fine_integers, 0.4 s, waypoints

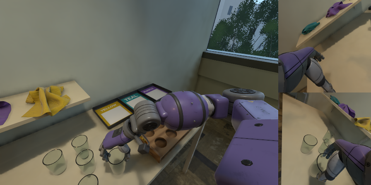R 403 -163 905, 0 0 -100, 73 68 0, 55, tips 15 11 124, 24 81 125, 6 81 125, -10 41 57. L 384 455 1003, 0 0 -100, -100 1 0, 96, tips 15 12 123, 21 -106 124, 4 -106 125, -13 -107 122. Base. Head -41 29. Camera 160 -60 1321, 65 -58 -49, -66 -75 0
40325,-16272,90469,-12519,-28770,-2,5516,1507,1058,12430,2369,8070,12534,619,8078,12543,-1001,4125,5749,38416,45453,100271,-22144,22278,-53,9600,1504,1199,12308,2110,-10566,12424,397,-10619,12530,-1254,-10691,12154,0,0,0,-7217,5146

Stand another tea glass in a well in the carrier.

41069,-17434,98626,-12088,-28974,-10,4070,1518,2263,12330,2296,7527,12502,622,7337,12418,-1002,4214,5573,38408,45457,100274,-22144,22278,-54,9600,1503,1199,12308,2110,-10565,12424,397,-10619,12530,-1254,-10691,12154,-5,17,1,-7221,5148
